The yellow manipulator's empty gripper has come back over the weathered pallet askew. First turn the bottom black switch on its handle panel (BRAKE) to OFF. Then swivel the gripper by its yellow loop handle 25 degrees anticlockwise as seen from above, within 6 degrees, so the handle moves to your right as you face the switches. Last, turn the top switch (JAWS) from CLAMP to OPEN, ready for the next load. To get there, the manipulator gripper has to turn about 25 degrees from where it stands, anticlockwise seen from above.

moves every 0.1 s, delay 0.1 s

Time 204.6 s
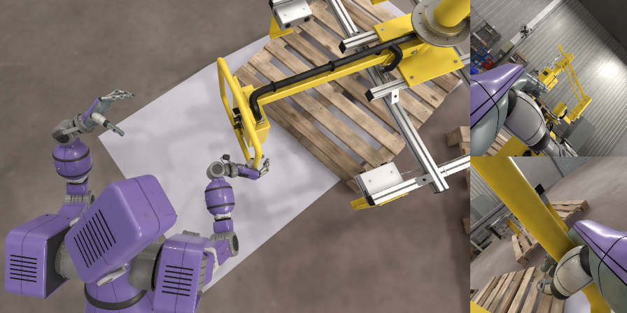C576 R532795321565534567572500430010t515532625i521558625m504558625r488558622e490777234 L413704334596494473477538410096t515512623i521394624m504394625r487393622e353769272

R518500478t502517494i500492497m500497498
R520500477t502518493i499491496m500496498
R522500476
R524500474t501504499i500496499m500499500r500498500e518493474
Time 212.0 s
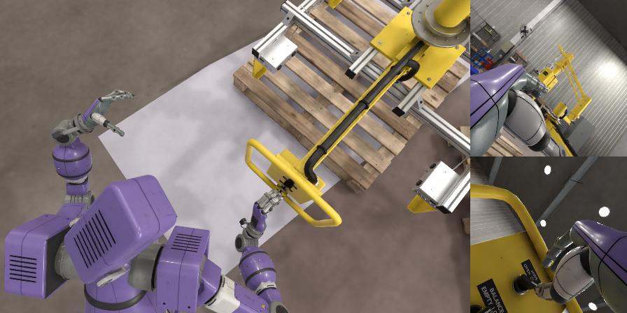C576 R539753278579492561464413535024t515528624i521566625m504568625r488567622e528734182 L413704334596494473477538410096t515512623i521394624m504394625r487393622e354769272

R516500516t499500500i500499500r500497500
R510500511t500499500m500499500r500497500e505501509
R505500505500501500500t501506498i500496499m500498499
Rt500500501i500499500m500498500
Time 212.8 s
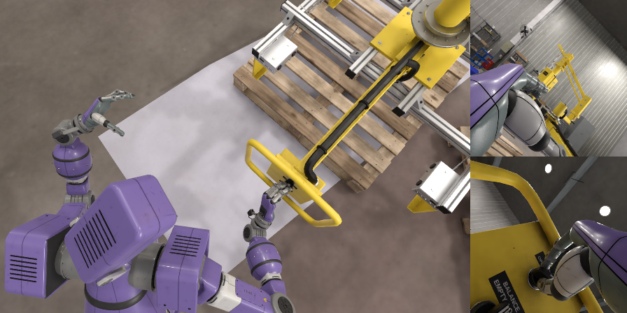C576 R546753286579491560464413535011t516536623i521560624m504564624r487561622e530736187 L413704334596494473477538410096t515512623i521394624m504394625r487393622e353769272

Rt499499502i500499501r500494500
Rt500502501i500497501m500496501r500494500
Rt500503500i500496500m500495500r500495499
Rt500505500i500500499m500494500
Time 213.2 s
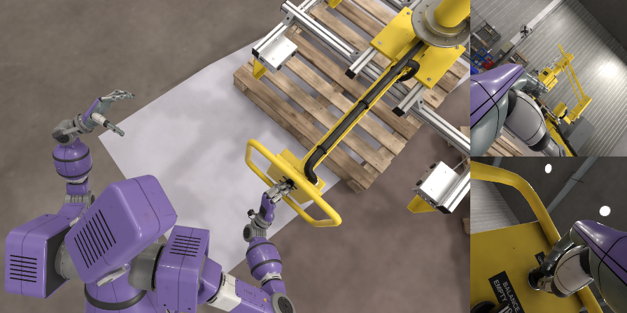C576 R546753286579491560464413535008t515536624i521559626m504559626r487553622e530736187 L413704334596494473477538410096t515512623i521394624m504394625r487393622e353769272

Rt500505500i500501499m500499499
Rt501507497i500494498m500497498
Rt502515493i499488497m500494496
R500500500499500499500t502521490i499485495m501491496
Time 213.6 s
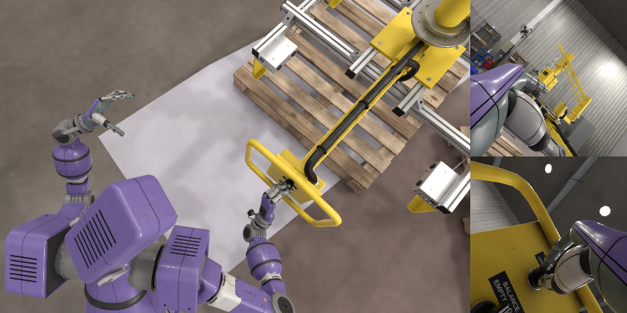C576 R546753286579491560464413535005t515538624i521558625m504559626r487551621e530736187 L413704334596494473477538410096t515512623i521394624m504394625r487393622e353769272

R500500500495500496500
R500501500491500492500t502520492
R500501499489500488500
R500501499487500486500m500493497
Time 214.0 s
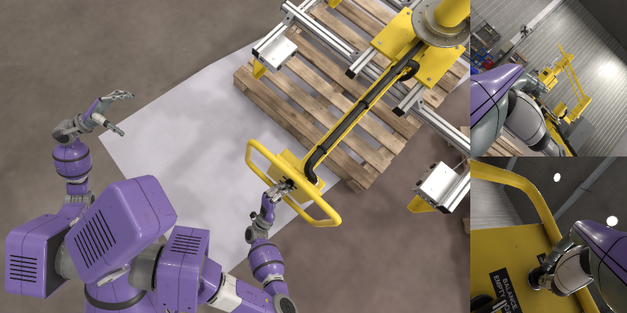C576 R546753286579490561457420542004t516539624i521558625m505557625r487551621e532733187 L413704334596494473477538410096t515512623i521394624m504394625r487393622e354769272

R500501500486500486500e509477501
R500501500486500487500
R500501500486500487500
R500502500486500486500
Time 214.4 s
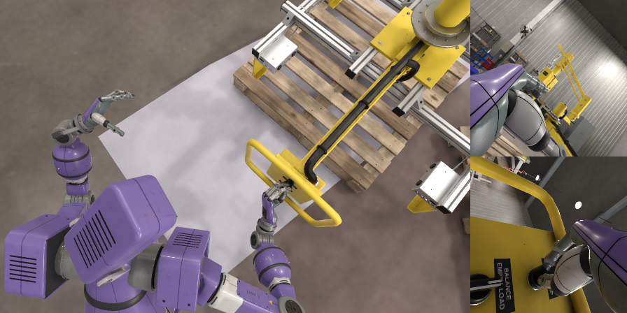C576 R546753286576486564442441556003t516539624i521558625m504556625r487551621e535724187 L413704334596494473477538410096t515512623i521394624m504394625r487393622e354769272

R500502499486500486500
R500501499486500486500
R500501499486500486500
R500501499487500486500
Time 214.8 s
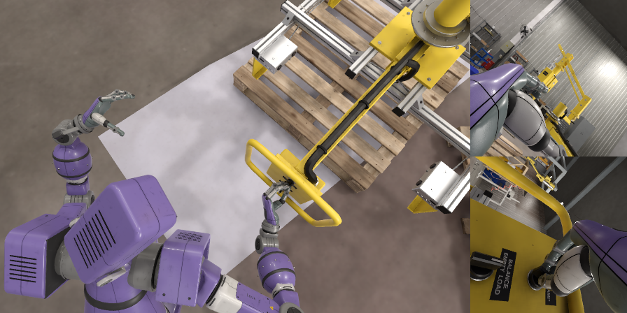C576 R546753285572484567432467566004t516539624i521558625m504557625r487551621e535716184 L413704334596494473477538410096t515512623i521394624m504394625r487393622e354769272

R500501499487500487500e498487492
R501501499487500487500
R500501499488500488500
R500501499491500491500t500515494i500489496m500496498e493498489
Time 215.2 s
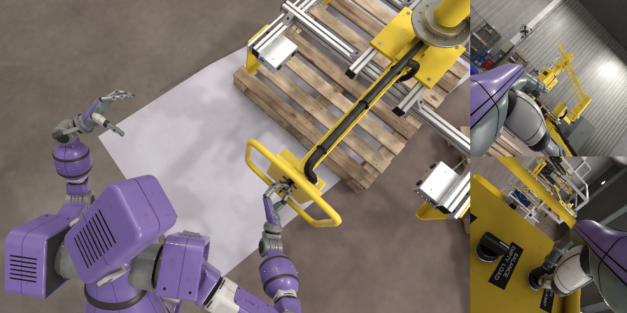C576 R546753285569482570428495569004t515539624i521558625m504557625r487551621e534711180 L413704334596494473477538410096t515512623i521394624m504394625r487393622e354769272

R500501499495500496500t500505498i500496499m500498499
Rt501500500i500501500m500500499r500501500
Rt501499500i499502500m500501500r500502500
Rt501499500i500502500m500502500r500503500
Rt501498500i500503500m500502500r500503500
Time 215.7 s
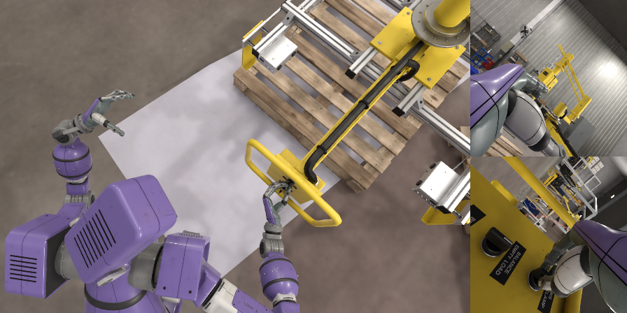C576 R546754285568483572428503569008t515537624i520560626m504559626r487553621e532710177 L413704334596494473477538410096t515512623i521394624m504394625r487393622e354769272

Rt500494500i500505500m500505500r500507500
Rr500509500
Rt499495500i500502500r500509500
hold
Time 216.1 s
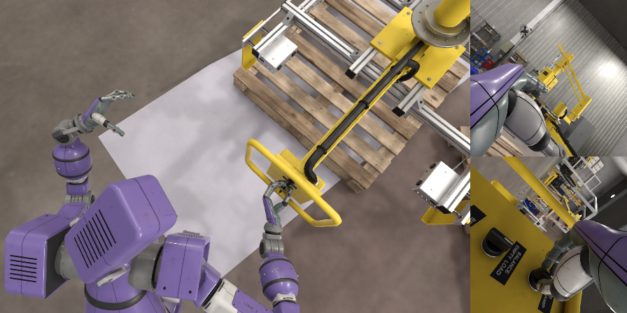C576 R546754285568483571428503569018t515531624i520564626m504564626r487561621e532710177 L413704334596494473477538410096t515512623i521394624m504394625r487393622e354769272

hold
hold
hold
R494500494t500494501i500505500m500505500r500505500
R486501486t500489501i500511500m500511500r500511500e488503484
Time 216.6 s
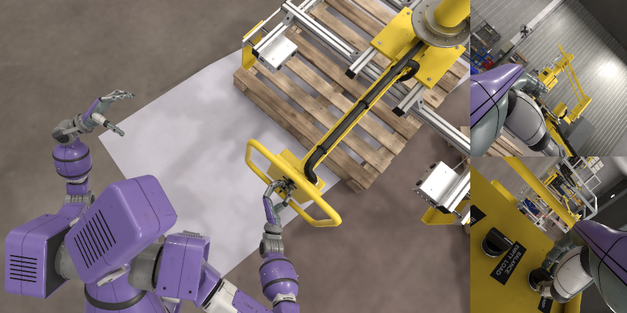C576 R546754285568483571428503569020t515529624i521564626m504564626r487565621e532710177 L413704334596494473477538410096t515512623i521394624m504394625r487393622e354769272

R476504475t500484500i500515500m500515500r500512501e479506475
R469509468500500499500t500483500i500517500m500516500r500514501e480501477
R466516466t500482500i500517500m500517500r500516501e484500483
R468520468500500500500t500488500r500514500e489500488
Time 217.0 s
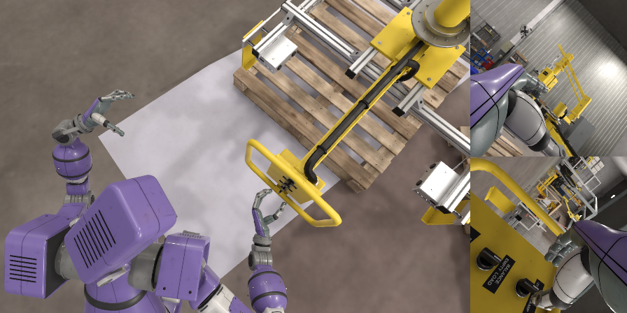C576 R535756273568482571428504569056t515511625i521583626m504582626r487581622e525711168 L413704334596494473477538410096t515512623i521394624m504394625r487393622e354769272

R474519474
R481515481r500503499
R490508490
hold
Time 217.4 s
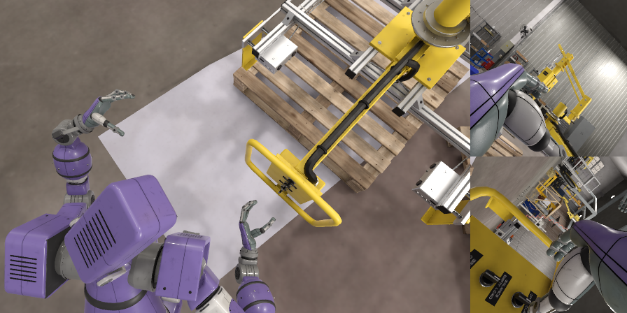C576 R525764263568483571428503570074t515502625i521591626m504591626r487592622e521713164 L413704334596494473477538410096t515512623i521394624m504394625r487393622e354769272

hold
hold
hold
hold
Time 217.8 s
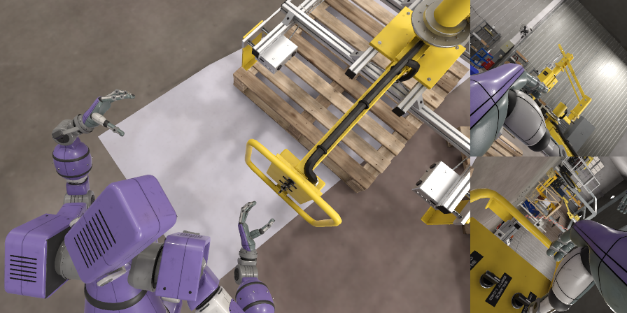C576 R524764263568483571428503570075t515502625i521591626m504591626r487592622e521713164 L413704334596494473477538410096t515512623i521394624m504394625r487393622e354769272

hold
hold
hold
hold
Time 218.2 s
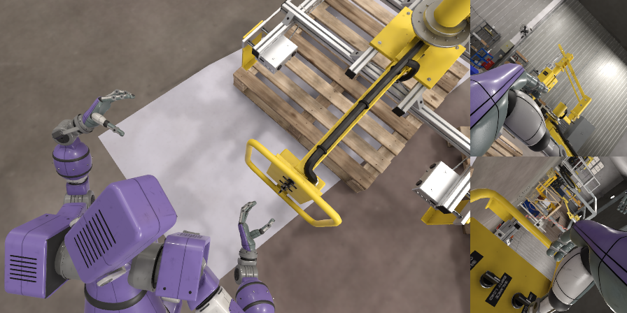C576 R524764263568483571428503570075t515502625i521591626m504591626r487592622e521713164 L413704334596494473477538410096t515512623i521394624m504394625r487393622e354769272

done
